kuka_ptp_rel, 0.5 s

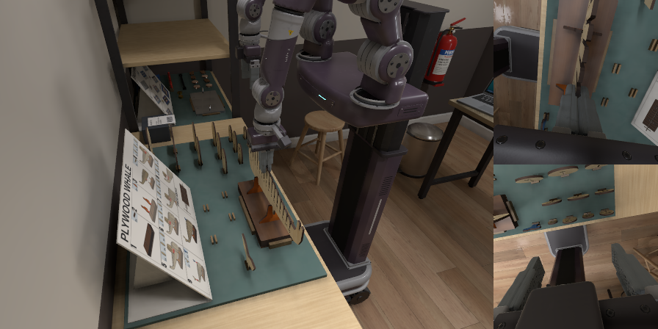R joints -11 2 19 128 0 30 11, 321 -140 312, 0 0 -100, 0 -100 0, 94. L joints 1 24 32 111 1 13 -92, 372 193 185, 0 0 -100, 100 0 0, 5. Torso joints 856. Base. Camera 609 852 708, -21 -78 -59, -96 27 -1

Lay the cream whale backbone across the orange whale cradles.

R: PTP_REL {A1 0.01, A2 0.07, A3 -0.02, A4 -0.08, A5 0.00, A6 0.05, A7 -0.01}
L: PTP_REL {A1 -0.05, A2 0.98, A3 0.35, A4 -0.64, A5 -0.32, A6 -0.67, A7 0.11}
L: GRIP(0.4)
